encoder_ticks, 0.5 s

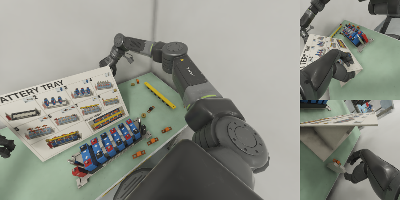R joints 100 35 -103 50 137 -66 -92, 650 -235 141, 29 1 -96, -2 100 0, 34, tips 15 22 124, 24 71 126, 7 72 125, -10 40 66, -21 39 59. L joints 74 50 -55 87 112 -96 -66, 459 238 155, 0 0 -100, 26 97 0, 23, tips 15 -28 124, 24 -66 125, 6 -65 125, -10 -40 66, -21 -39 59. Torso joints 263. Base. Head -42 45. Camera 86 -54 531, 48 -47 -74, -67 -74 5
3190,2444,871,2611,3602,1301,998,34,15,22,124,24,71,126,7,72,125,-10,40,66,-21,39,59,2895,2621,1422,3041,3320,955,1294,23,15,-28,124,24,-66,125,6,-65,125,-10,-40,66,-21,-39,59,263,0,0,2048,1571,2561

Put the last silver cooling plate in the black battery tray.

3165,2412,886,2568,3602,1299,962,33,15,23,124,24,71,125,7,72,125,-10,40,66,-21,39,59,2894,2621,1423,3041,3320,955,1294,22,15,-28,124,24,-66,125,6,-65,125,-10,-40,66,-21,-39,59,263,0,0,2048,1573,2561
